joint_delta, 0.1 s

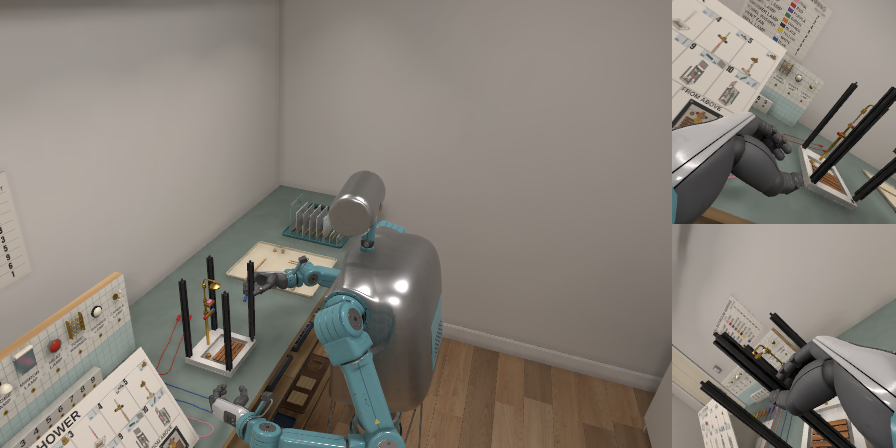R joints 20 28 -36 129 29 -26 92, 443 14 220, 6 100 0, 100 -6 0, 10, tips 15 33 124, 20 58 125, 4 58 125. L joints -28 14 38 126 101 -53 11, 348 303 111, 36 -89 -26, -93 -38 0, 31, tips 15 -23 125, 21 -70 125, 4 -70 125. Torso joints 253. Base. Camera -190 1142 1125, 28 -85 -46, -94 -34 6

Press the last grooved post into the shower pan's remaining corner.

R491495501498492504497490t502518493i500488496m501494497 L500500500500500500500499t500500500i500500500m500500500 B500500500
